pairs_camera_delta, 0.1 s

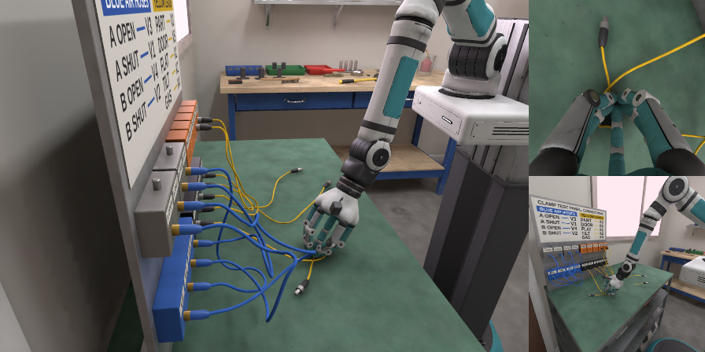R 116 168 789, -47 87 14, -25 -28 93, 8, tips 0 -13 147, 13 -4 147, 8 11 147, -6 8 145, -12 -4 146. Base. Camera 520, 1 -90 -45

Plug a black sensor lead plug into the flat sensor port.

position x=+13 y=-15 z=+31 rotation rx=+0.2 ry=+0.1 rz=-0.1 grip=+3 thumb thumb_x=+0 thumb_y=+0 thumb_z=+0 index index_x=+0 index_y=+1 index_z=+0 middle middle_x=-1 middle_y=+0 middle_z=+0 ring ring_x=-4 ring_y=+6 ring_z=+4 little little_x=+0 little_y=+1 little_z=+0 | base forward=+0 left=+0 turn_left=+0.0
